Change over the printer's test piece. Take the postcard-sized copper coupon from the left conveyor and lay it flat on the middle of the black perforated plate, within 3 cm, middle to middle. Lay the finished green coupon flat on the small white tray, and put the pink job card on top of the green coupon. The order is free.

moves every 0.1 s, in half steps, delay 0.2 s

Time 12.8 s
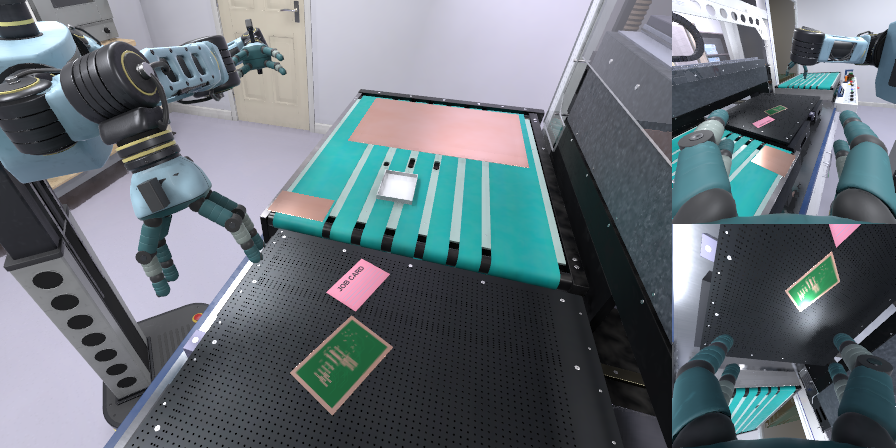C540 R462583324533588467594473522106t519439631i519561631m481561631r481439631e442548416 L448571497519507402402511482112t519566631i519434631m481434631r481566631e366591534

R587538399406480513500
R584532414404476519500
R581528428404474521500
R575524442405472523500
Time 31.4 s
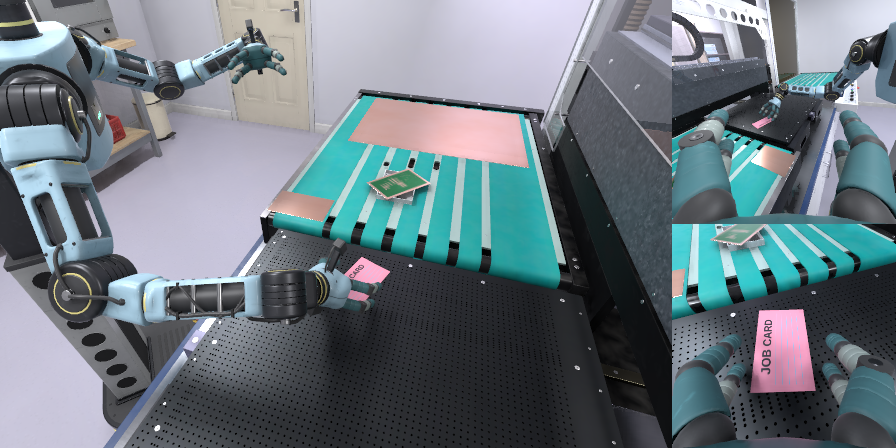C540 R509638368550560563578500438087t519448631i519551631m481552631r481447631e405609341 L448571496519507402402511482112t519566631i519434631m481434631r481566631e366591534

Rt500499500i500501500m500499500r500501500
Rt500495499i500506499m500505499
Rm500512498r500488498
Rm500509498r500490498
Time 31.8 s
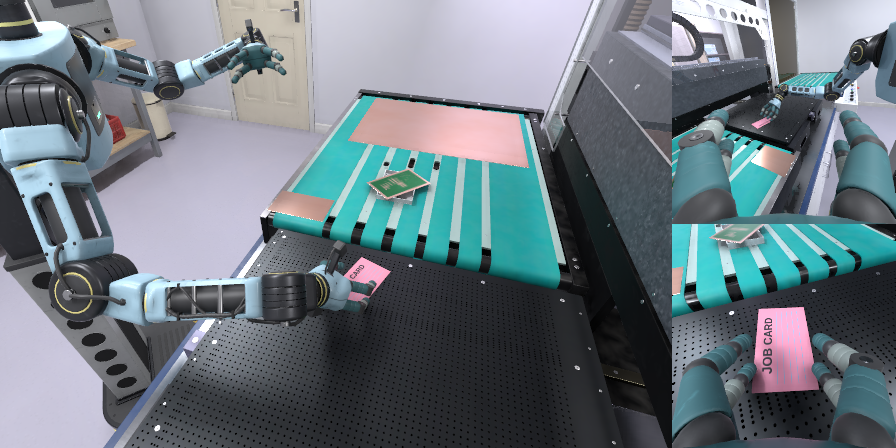C540 R509639368550560563578500438069t519456632i519541632m481542632r481458632e405610341 L448571496519507402402512482112t519566631i519434631m481434631r481566631e366591534

Rm500506499r500492499
R496500500t500513500i500488500m500488500r500511500
Rt500513500i500488500
R497502499t500512500i500488500
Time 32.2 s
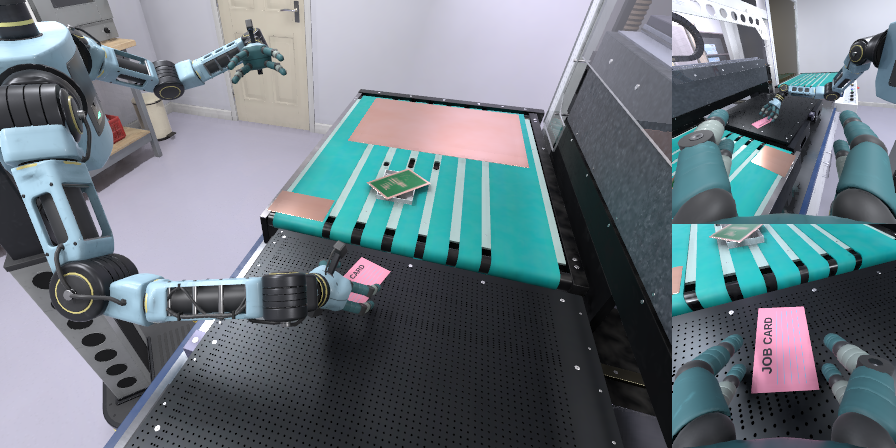C540 R509639368550560562578500438083t519450631i519549631m481552630r481447631e405610341 L448571496519507402402511482112t519566631i519434631m481434631r481566631e366591534

Rt500511500i500489500m500487500r500512500
Rt500505500i500494500m500488500r500512500
Rt500505500i500495500m500499500r500501500
Rt500501500i500499500m500499500r500501500
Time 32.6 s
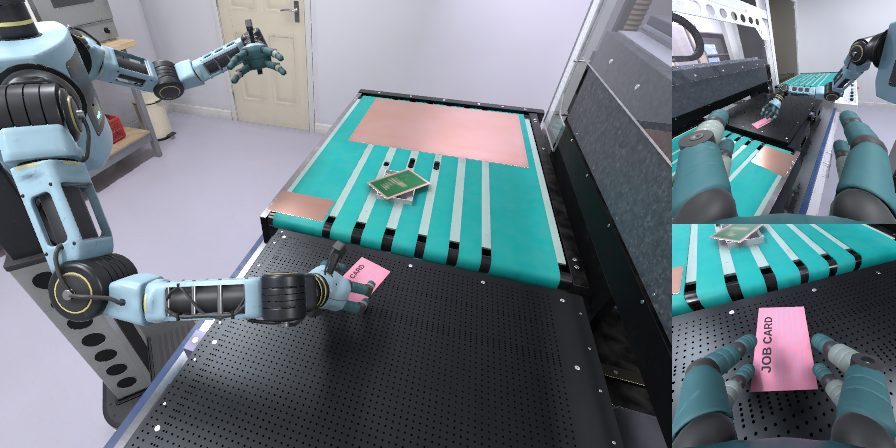C540 R509639368550560562578500438053t519466631i519535631m481539631r481459631e405610341 L448571496519507402402512482112t519566631i519434631m481434631r481566631e366591534

Rt500509499i500486498m500488499r500512499
Rt500520495i500470491m500470493r500530493
Rt500530488i500456479m500454481r500546482
Rt500494501i500508501m500495500r500507500
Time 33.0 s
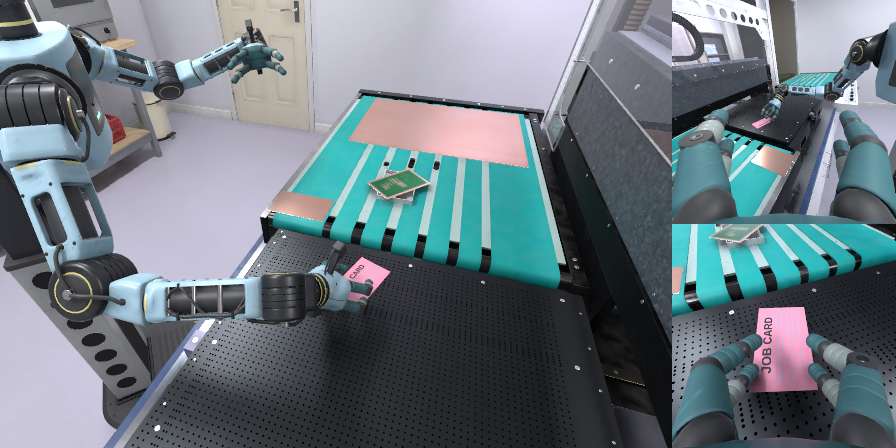C540 R509639368550560562578500438038t519473631i519527631m481534631r481464631e405610341 L448571497519507402402512482112t519566631i519434631m481434631r481566631e366591534

Rm500494500r500508500
Ri500526509m500493500r500509500
Rm500492500r500510500
R498504501m500491500r500511500
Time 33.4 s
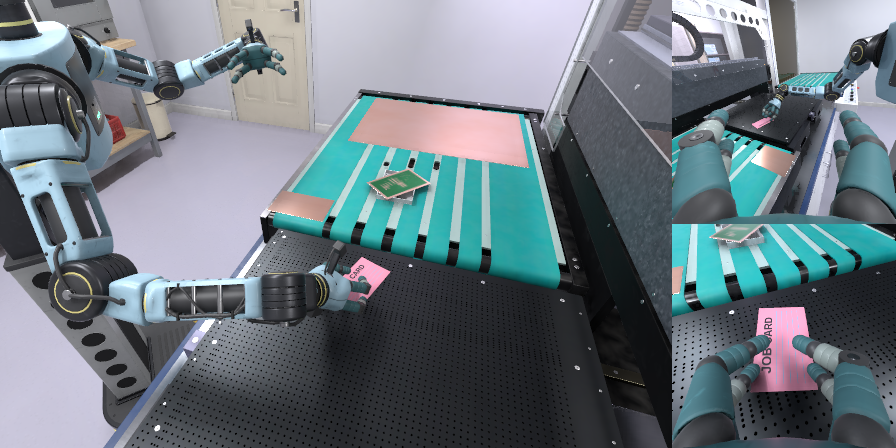C540 R509639368550560562578500438030t519475630i519521629m481534631r481464631e405610341 L448571497519507402402512482112t519566631i519434631m481434631r481566631e366591534

Rm500490499r500513499
Rm500489499r500514499
Rm500488499r500515498
Rm500487499r500516498
R499500503m500486498
R499494503m500485498r500517497
R502484508m500484497r500518497
R504474514m500483497r500519497
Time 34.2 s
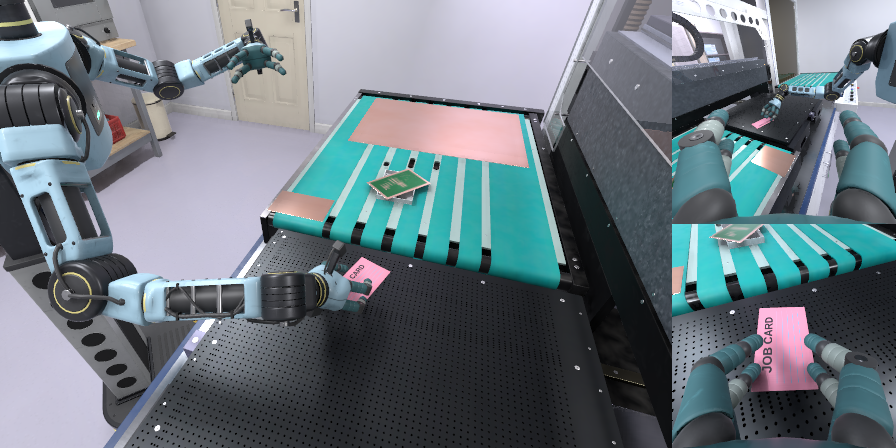C540 R509639368550560562578500438042t519471631i519529631m481535632r481465632e405610341 L448571497519507402402512482112t519566631i519434631m481434631r481566631e366591534

R506464527498500501500m500482497r500520496
R510458541497500502500m500481496r500521496
R517456562495500503500m500480496r500522495
R525456583493500504500m500479496r500523495
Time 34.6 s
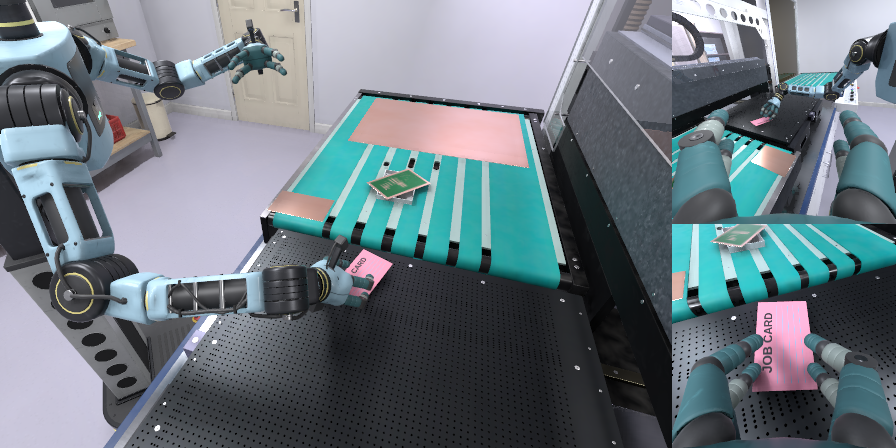C540 R509636369549561562578500438042t519471631i519529631m481535632r481465632e406609341 L448571496519507402402511482112t519566631i519434631m481434631r481566631e366591534

R532458604491500505500m500478495r500524495
R535462621491500508500m500477495r500525494
R540466632491500508500m500476494r500526494
R541472638492500507500m500475494r500526493
